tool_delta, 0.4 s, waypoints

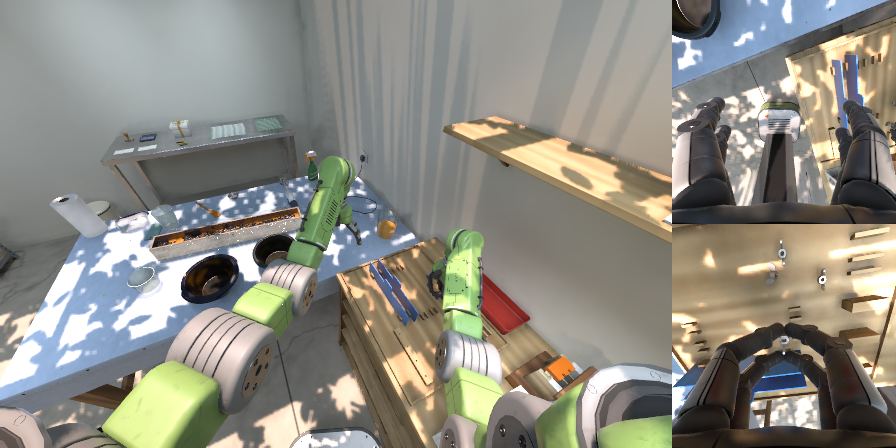R 363 724 419, 1 100 -1, 29 -1 -96, 0, tips 19 -7 145, 18 8 145, -18 7 145, -18 -8 145. L 2 556 518, 0 100 0, 100 0 6, 126, tips 18 74 147, 18 -74 147, -18 -74 147, -18 74 147. Base. Camera 849, 0 69 73, 100 0 0

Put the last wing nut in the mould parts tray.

R483454539501500489500t500506497i500491496m500491496r500509496 L500500500500500500500 B500500500
